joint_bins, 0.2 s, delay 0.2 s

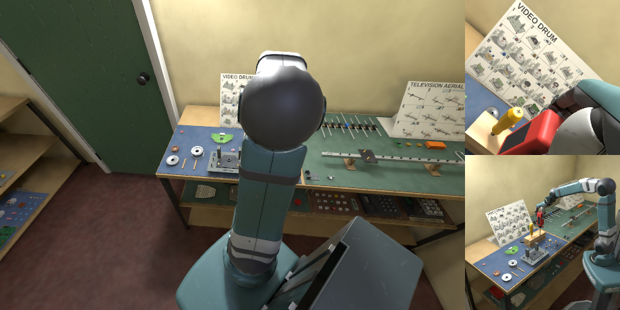R joints 53 5 111 27 0, 381 -402 275, 0 0 -100, 61 -79 0, 37, tips 15 20 124, 21 70 125, 4 73 125. Torso joints 571. Base. Head -43 49. Camera -2 119 735, 49 -45 -75, -68 -73 0

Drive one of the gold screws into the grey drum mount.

116 116 148 120 129 58 128 128 128 128 128 128 128 128 128 128 128 128 128 128 128
